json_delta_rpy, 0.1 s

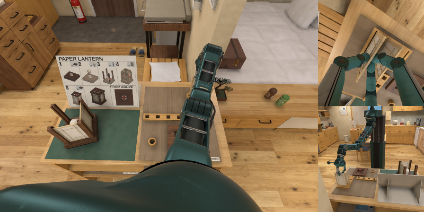R 730 40 179, 11 -10 -99, -93 -37 -7, 2, tips 0 -12 153, 7 4 151, -7 4 151. Base. Camera 96 28 786, 52 22 -83, 39 -92 0

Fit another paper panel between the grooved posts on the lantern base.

{"arm": {"position": {"x": -3.1, "y": 3.6, "z": 2.4}, "rotation": {"roll": 0.0, "pitch": 0.0, "yaw": 0.7}, "grip": 0.00}}
